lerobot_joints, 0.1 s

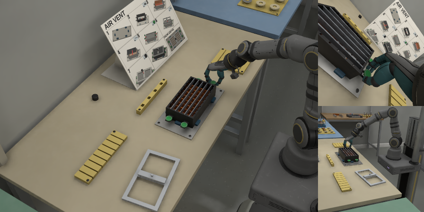R joints 50 8 22 118 39 24 -59, 470 -147 914, 4 1 -100, 100 -1 4, 20, tips 12 22 104, 20 54 106, 6 55 106. Torso joints 474. Base. Camera 75 924 1922, 36 -60 -71, -86 -50 -2
{"j1.pos": 49.7, "j2.pos": 7.5, "j3.pos": 22.3, "j4.pos": 118.5, "j5.pos": 38.5, "j6.pos": 24.1, "j7.pos": -59.3, "grip.pos": 24, "thumb_x.pos": 12.4, "thumb_y.pos": 22.2, "thumb_z.pos": 104.2, "index_x.pos": 19.8, "index_y.pos": 54.3, "index_z.pos": 105.6, "middle_x.pos": 5.8, "middle_y.pos": 54.5, "middle_z.pos": 105.8, "t1.pos": 473.8, "forward.pos": 0.0, "left.pos": 0.0, "turn_left.pos": 0.0}

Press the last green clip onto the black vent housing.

{"j1.pos": 49.2, "j2.pos": 8.1, "j3.pos": 22.2, "j4.pos": 117.8, "j5.pos": 37.1, "j6.pos": 24.2, "j7.pos": -58.4, "grip.pos": 6, "thumb_x.pos": 12.5, "thumb_y.pos": 25.5, "thumb_z.pos": 103.5, "index_x.pos": 20.2, "index_y.pos": 52.5, "index_z.pos": 104.3, "middle_x.pos": 5.7, "middle_y.pos": 52.2, "middle_z.pos": 105.0, "t1.pos": 473.8, "forward.pos": -0.1, "left.pos": -0.1, "turn_left.pos": 0.0}
